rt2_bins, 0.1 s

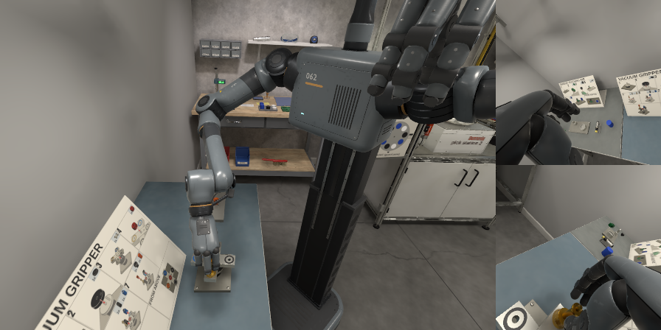R 514 -39 129, 1 -1 -100, 49 87 -1, 23, tips 17 27 123, 25 66 124, 6 67 124, -13 40 67. L 435 256 659, 0 0 -100, -100 0 0, 96, tips 17 13 122, 29 -106 123, 6 -107 125, -18 -107 121. Base. Camera 743 333 700, -59 -62 -51, -74 67 4

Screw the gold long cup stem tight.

0 128 128 128 128 128 159 194 128 128 128 128 128 128 128 128 128 128 128 128 128 128 128 128 128 128 0 128 128 128 128 128 128 128 128 128 128 128 128 128 128 128
